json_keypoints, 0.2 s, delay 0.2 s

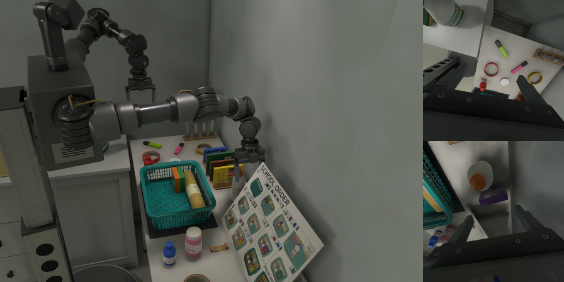R 668 -241 1016, -3 -18 -98, 99 -12 0, 92. L 401 380 1122, 0 0 -100, 100 -10 0, 110. Base. Camera 37 -1157 1820, 38 77 -51, 91 -42 4
{"right": {"points": [670.8, -219.2, 1133.9, 612.0, -234.6, 1016.3, 723.3, -247.8, 1015.8]}, "left": {"points": [401.1, 379.6, 1241.7, 466.0, 373.3, 1121.8, 336.6, 385.8, 1121.6]}, "base": [0.0, 0.0, 0.000]}

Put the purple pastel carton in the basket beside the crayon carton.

{"right": {"points": [671.7, -219.3, 1094.6, 613.8, -236.6, 976.7, 725.4, -247.8, 976.9]}, "left": {"points": [400.8, 379.9, 1241.8, 465.6, 373.5, 1121.9, 336.2, 386.0, 1121.7]}}
